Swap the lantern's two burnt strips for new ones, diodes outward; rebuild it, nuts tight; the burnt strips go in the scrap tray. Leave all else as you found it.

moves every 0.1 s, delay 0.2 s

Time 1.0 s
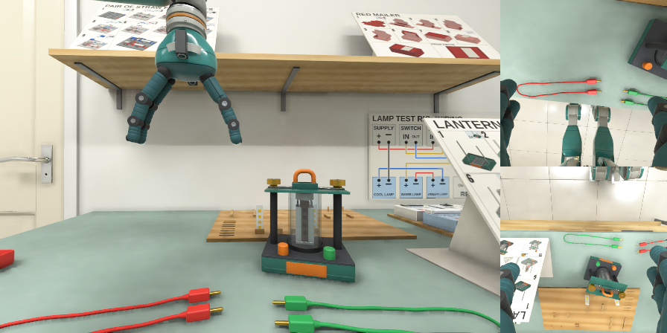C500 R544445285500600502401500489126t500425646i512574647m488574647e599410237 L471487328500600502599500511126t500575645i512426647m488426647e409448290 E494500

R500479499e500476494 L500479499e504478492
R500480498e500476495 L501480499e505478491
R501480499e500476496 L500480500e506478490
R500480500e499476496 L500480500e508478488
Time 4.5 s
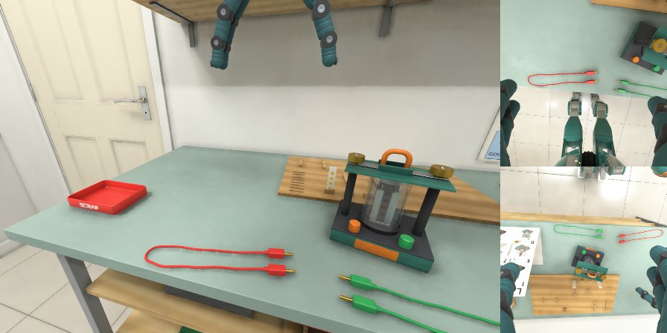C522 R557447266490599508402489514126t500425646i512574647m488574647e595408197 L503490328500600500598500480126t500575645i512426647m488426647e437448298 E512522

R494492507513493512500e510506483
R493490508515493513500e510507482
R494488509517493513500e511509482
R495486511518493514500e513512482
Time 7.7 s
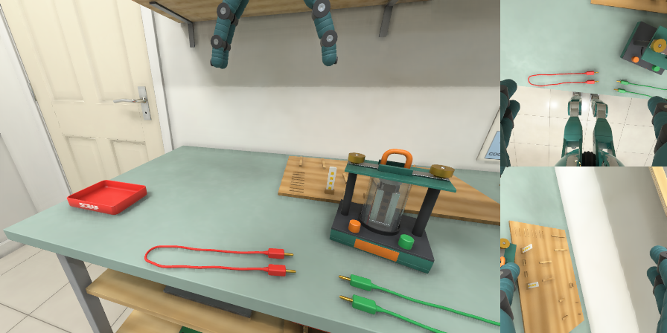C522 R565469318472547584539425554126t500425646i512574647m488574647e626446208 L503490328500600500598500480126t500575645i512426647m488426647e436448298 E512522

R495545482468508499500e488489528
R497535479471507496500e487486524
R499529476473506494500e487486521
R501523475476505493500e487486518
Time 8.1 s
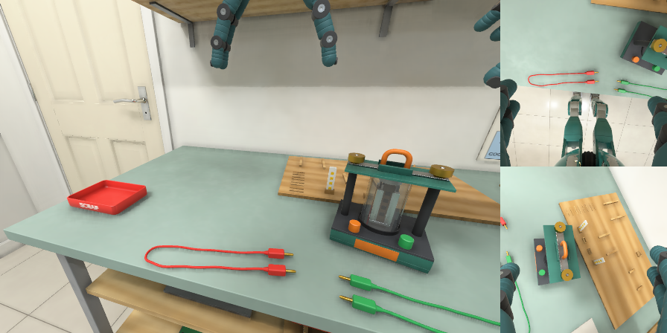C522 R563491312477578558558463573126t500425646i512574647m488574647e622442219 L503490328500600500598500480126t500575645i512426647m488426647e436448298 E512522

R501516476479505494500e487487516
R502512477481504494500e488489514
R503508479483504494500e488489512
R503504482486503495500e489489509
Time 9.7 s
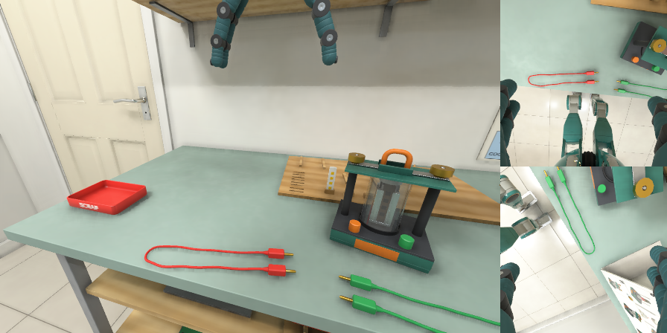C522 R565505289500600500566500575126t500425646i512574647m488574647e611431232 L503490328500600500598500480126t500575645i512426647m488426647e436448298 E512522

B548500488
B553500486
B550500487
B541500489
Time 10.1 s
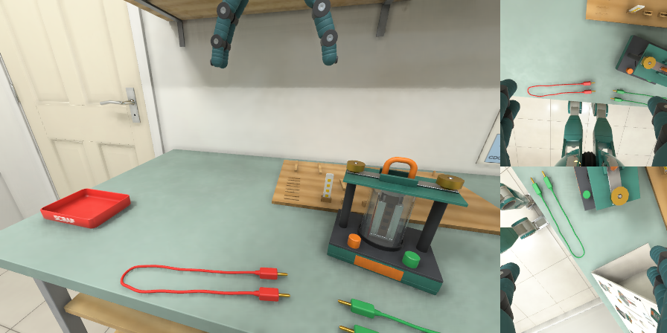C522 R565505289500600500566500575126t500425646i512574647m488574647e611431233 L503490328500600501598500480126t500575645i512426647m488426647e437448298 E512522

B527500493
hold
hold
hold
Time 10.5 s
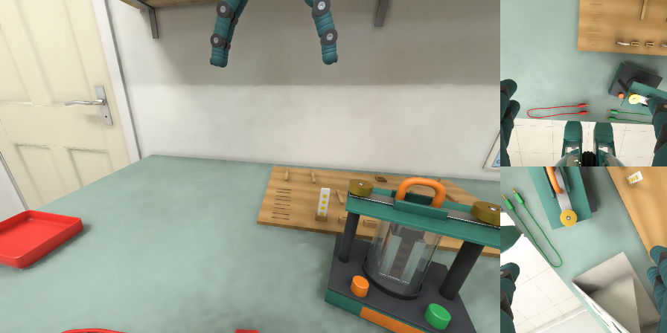C522 R565505289500600499566501575126t500425646i512574647m488574647e610430231 L503490328500600500598500480126t500575645i512426647m488426647e436448297 E512522

hold
hold
hold
hold
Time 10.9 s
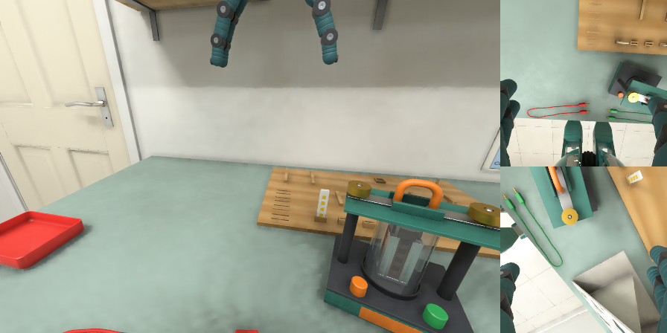C522 R565504289500600500566500575126t500425646i512574647m488574647e611431233 L503490328500600501598500480126t500575645i512426647m488426647e437448298 E512522

hold
hold
hold
E497500
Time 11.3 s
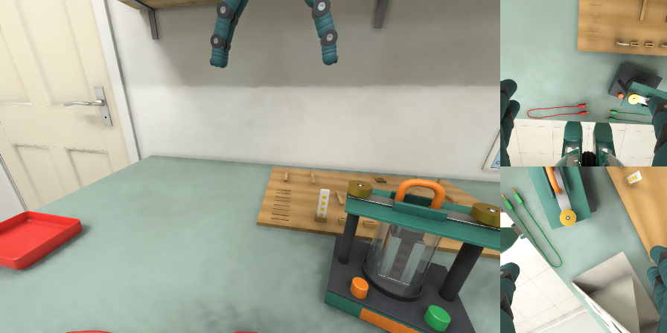C522 R565504289500600500566500575126t500425646i512574647m488574647e611431232 L503490328500600500598500480126t500575645i512426647m488426647e436448298 E512522

E479502
E450504
E421506
E406507
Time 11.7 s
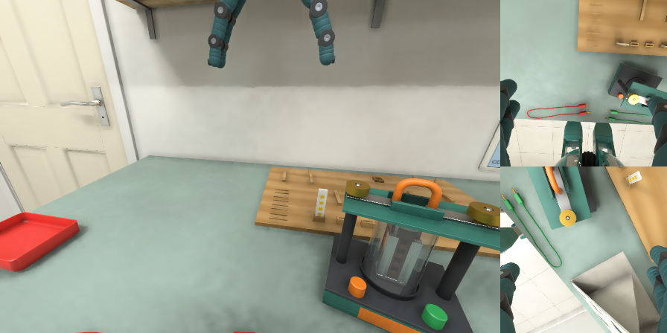C522 R564505291500600500565500576126t500425646i512574647m488574647e611431235 L501490328500600500598500482126t500575645i512426647m488426647e435448296 E511522

E412506
E439504
hold
hold
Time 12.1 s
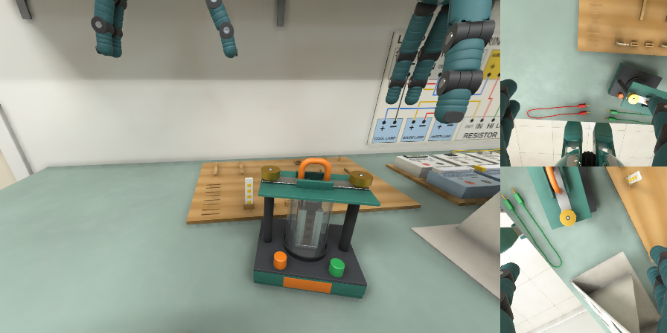C524 R538504310500600500535500594126t500425646i512574647m488574647e601430274 L466489323500600500599500517126t500575645i512426647m488426647e415447271 E491524

hold
hold
hold
hold
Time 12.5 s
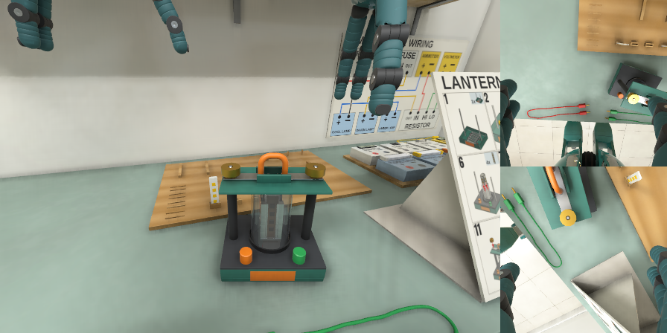C524 R528504314500600500524500597126t500425646i512574647m488574647e595430285 L456489319500600500596500528126t500575645i512426647m488426647e411447262 E484524

R497504499500506500500t500502500i500498500m500498500
R493509499500513500500t500511500i500489500m500489500
R488515498500522500500t500512500i500488500m500488500 L500500500
R483521498500531500500t500511500i500489500m500489500
R481523497500535500500t500508499i500490499m500490499e478499510
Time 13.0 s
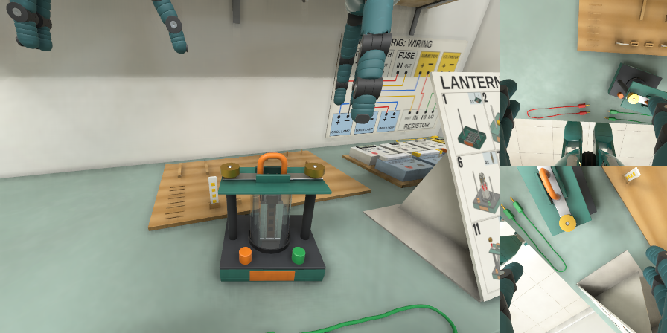C524 R526506314500600500537500593118t500432646i512567647m488567647e594430286 L455489319500600500596500528126t500575645i512426647m488426647e411447262 E484524

R482522497500534500500t500506500i500489500m500489500
R487516497501526500500t500505500i500489500m500489500
R492512498500517500500t500506500i500488500m500488500
R496506500500509500500t500507500i500489500m500489500
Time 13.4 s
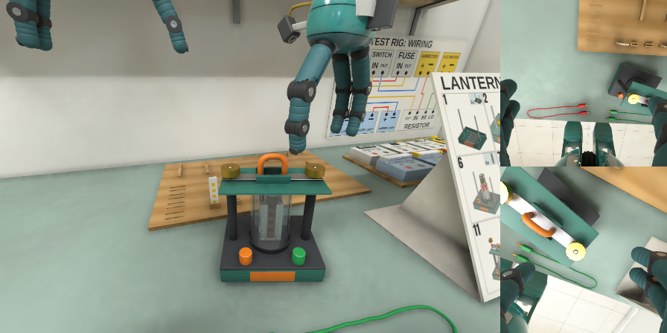C524 R519516313500600499576500565094t500442646i512554647m488554647e586430291 L456489319500600500596500528126t500575645i512426647m488426647e411447262 E484524

Rt500508500i500488500m500488500
R500500500t500509500i500488500m500488500
Rt500509500i500488500m500488500
Rt500509500i500488500m500488500
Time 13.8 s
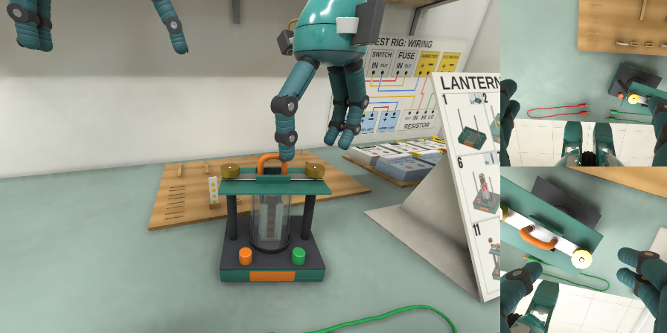C524 R517518313500600500583500556073t500450646i512540647m488540647e583431292 L456489319500600500596500528126t500575645i512426647m488426647e411447262 E484524

R500501500t500508500i500490500m500490500
R500508497t500511500i500495500m500495500
R499516495t500512500i500492500m500492500
R499519496t500512500i500488500m500488500
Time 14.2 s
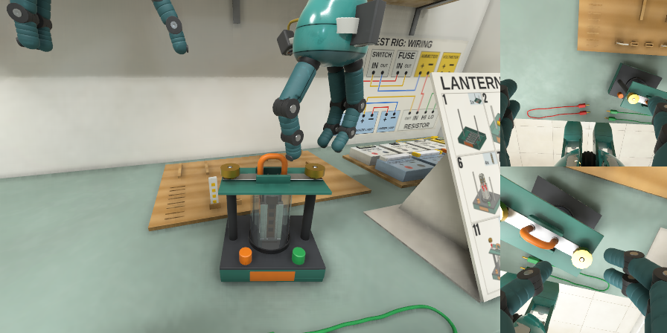C524 R517519313500600500583500556049t500460646i512527647m488527647e583431292 L456489319500600500596500528126t500575645i512426647m488426647e411447262 E484524

R500516499t500513500
R500509500t500513500i500494500m500494500
Rt500501499i500499499m500499499
Rt500501498i500497498m500497498
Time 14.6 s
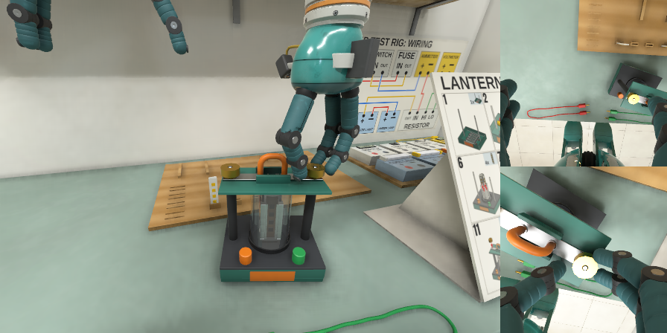C524 R517526311501600500583500556024t500475646i512517647m488517647e581434294 L456489319500600500596500528126t500575645i512426647m488426647e411447262 E484524

Rt500505497i500493497m500493497
Rt500510496i500491496m500490496
Rt500508497i500491497m500491497
Rt500508497i500490497m500490497
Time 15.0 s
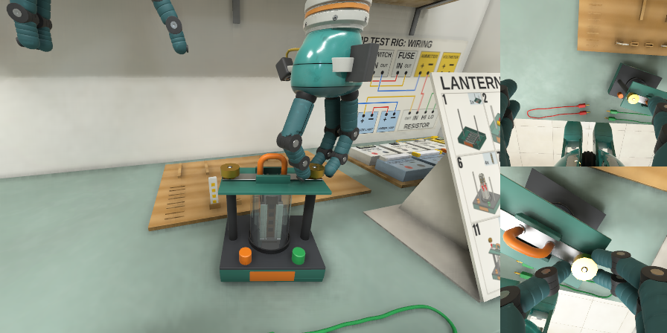C524 R517526311501600500583500556017t500481644i512515646m488515646e581434294 L456489319500600500596500528126t500575645i512426647m488426647e411447262 E484524

R499499500500484501500
R500499500500460501500e503503500
R500499500500445500500
R500499500500439500500
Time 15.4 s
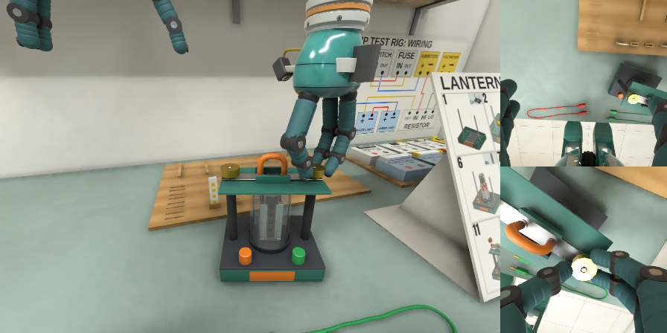C524 R517526311500600500573500569016t500481644i512514646m488514646e582435294 L456489319500600500596500528126t500575645i512426647m488426647e411447262 E484524

R500500500500439500500e505507502
R500500500500440500500
R500499500500440500500
R500499500500440500500e504506501
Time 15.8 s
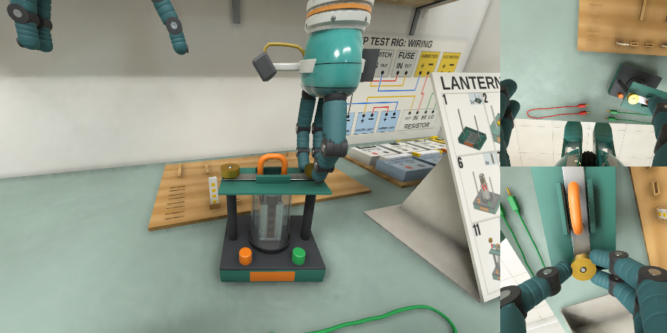C524 R517526312500600500492500600016t500481644i512514646m488514646e584437295 L456489319500600500596500528126t500575645i512426647m488426647e411447262 E484524

R500500500500439500500
R500500500500439500500
R501499501500439500500e503505501
R500500500500440500500t500508498
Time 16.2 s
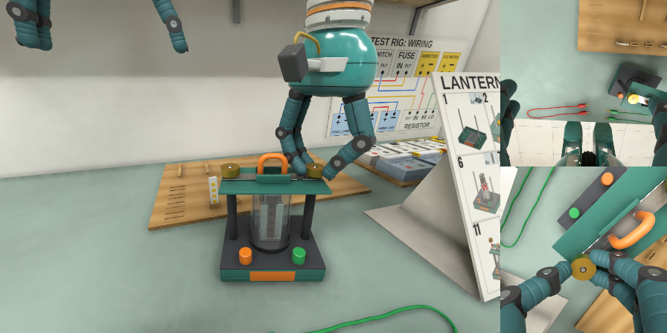C524 R517526312500600500417500556016t500481644i512513646m488514646e585440296 L456489319500600500596500528126t500575645i512426647m488426647e411447262 E484524

R500501500500440499500i500492497
R500500500500439499500e500505501
R500500500500439499500t500509497m500494499
R500501500500439500500i500489496m500496499
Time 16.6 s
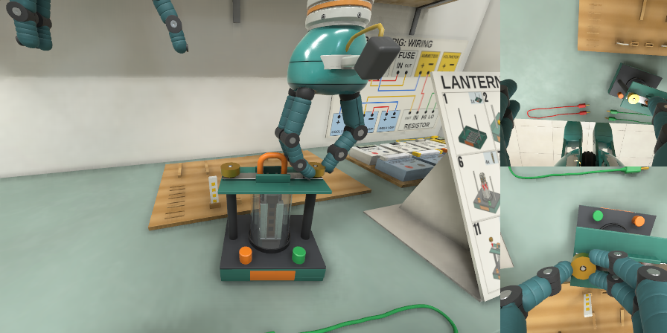C524 R517526312500600500404500471014t500481644i512514646m488511645e587443296 L456489319500600500596500528126t500575645i512426647m488426647e411447262 E484524

R500501500500440500500m500494498e501504502
R500500501501440500500
R500500501501439499500
R500500501500439500500i500490496e500504501
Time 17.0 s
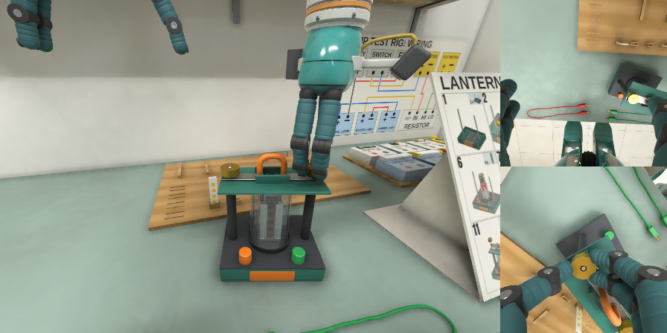C524 R517526312500600500464500407015t500481644i512514646m488512646e587445297 L456489320500600500596500528126t500575645i512426647m488426647e411447262 E484524

R500501501500440500500t500504499i500495499m500497499
R500501500501441500500t500499500i500501500m500499500
R499499501501471500500t500498500i500502500m500501500
R499498502500519500500t500497500i500503500m500503500e498495499
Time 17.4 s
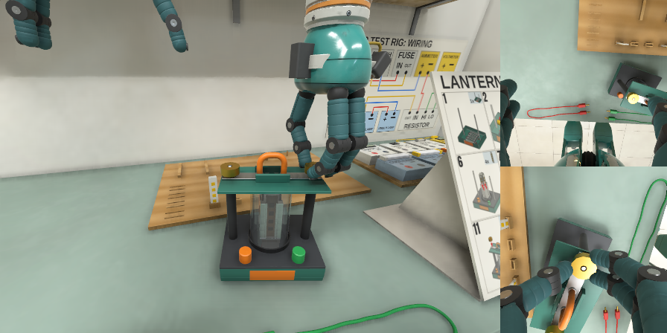C524 R517525312500600500550500414015t500481644i512514647m488513646e588447297 L456489319500600500596500528126t500575645i512426647m488426647e411447262 E484524

R500497502500550500500t500496500i500503500m500504500
R500498501500559500500t500498500
R500497500500560500500t500502500i500501499m500501499e498493498
R500495500500560500500
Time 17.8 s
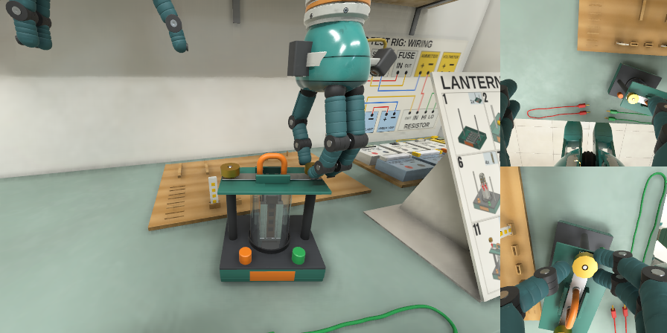C524 R517525312500600500522500402023t500477645i512518647m488517647e588447297 L456489319500600500596500528126t500575645i512426647m488426647e411447262 E484524

R500494500500561500500t500502500i500501500m500501500e499490497
R501497500500560500500t500499500i500504500m500504500e499491498
R501497500500560500500m500505500
R500498499500561500500t500498501m500504501
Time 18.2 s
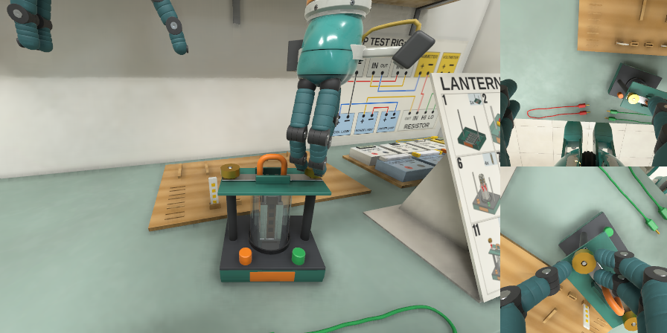C524 R517523312500600500437500422022t500479644i512519646m488518646e587444296 L456489320500600500596500528126t500575645i512426647m488426647e411447262 E484524

R500500499500560500500e498493498
R500500499500560500500t500499501
R500500499500560500500e497492498
R500501499500560500500
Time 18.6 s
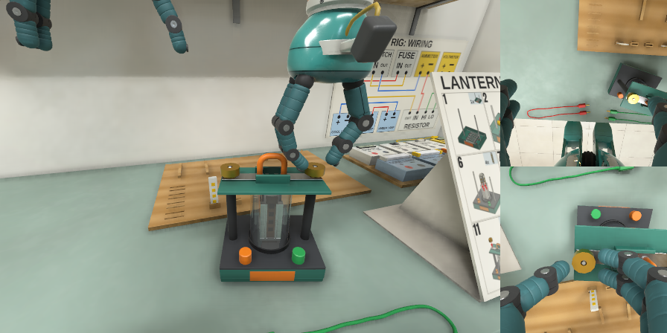C524 R517523312500600500400500501028t500477645i512522646m488522647e586441295 L456489319500600500596500528126t500575645i512426647m488426647e411447262 E484524

R500502500500560500500e496493499
R499505499500561500500
R499505499500561500500
R499504500500560500500e496492498
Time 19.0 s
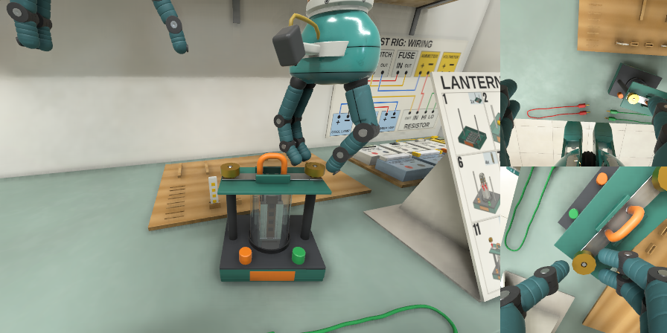C524 R517523311500600500438500579028t500477646i512523646m488522647e585438295 L456489319500600500596500528126t500575645i512426647m488426647e411447262 E484524

R500503500500560500500e494491498
R499502501501560500500t500501500m500498500
R499503500500560500500t500505500i500495500m500494500e495493499
R499502500500560500500t500505500
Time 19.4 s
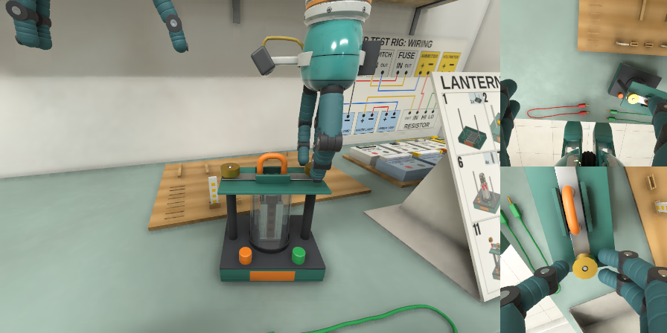C524 R517525311500600500523500597028t500477646i512523646m488522647e583435294 L456489319500600500596500528126t500575645i512426647m488426647e411447262 E484524

R500501500500545500500t500505500m500494500
R500500500500521500500t500504500i500495500m500499499
R500500500t500502499i500499500m500496499
Rt500505498i500497499m500494498
